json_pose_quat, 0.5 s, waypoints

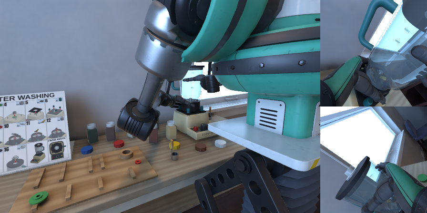R 506 -118 280, 97 24 -5, 24 -97 -1, 96, tips 14 -20 119, 20 114 120, 3 114 121, -14 112 119, -29 103 103. L 525 -106 145, -22 -90 -37, -97 23 2, 96, tips 15 15 122, 21 -107 124, 4 -104 125, -12 -103 121, -28 -101 104. Base. Camera -214 372 343, 90 -37 -24, -38 -92 -3
{"right": {"position": [0.506, -0.118, 0.280], "rotation": [0.087, -0.720, -0.087, -0.683], "gripper": 0.096, "thumb": [0.014, -0.020, 0.119], "index": [0.020, 0.114, 0.120], "middle": [0.003, 0.114, 0.121], "ring": [-0.014, 0.112, 0.119], "little": [-0.029, 0.103, 0.103]}, "left": {"position": [0.525, -0.106, 0.145], "rotation": [0.445, 0.516, -0.646, 0.343], "gripper": 0.096, "thumb": [0.015, 0.015, 0.122], "index": [0.021, -0.107, 0.124], "middle": [0.004, -0.104, 0.125], "ring": [-0.012, -0.103, 0.121], "little": [-0.028, -0.101, 0.104]}, "base": [0.000, 0.000, 0.000]}

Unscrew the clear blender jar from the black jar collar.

{"right": {"position": [0.505, -0.117, 0.282], "rotation": [0.091, -0.720, -0.085, -0.683], "thumb": [0.018, -0.005, 0.123], "index": [0.022, 0.102, 0.124], "middle": [0.003, 0.108, 0.122], "ring": [-0.013, 0.103, 0.122], "little": [-0.029, 0.101, 0.104]}, "left": {"rotation": [0.446, 0.517, -0.646, 0.341], "gripper": 0.082, "thumb": [0.017, -0.042, 0.123], "index": [0.021, -0.078, 0.128], "middle": [0.004, -0.087, 0.125], "ring": [-0.013, -0.093, 0.122], "little": [-0.028, -0.105, 0.102]}}
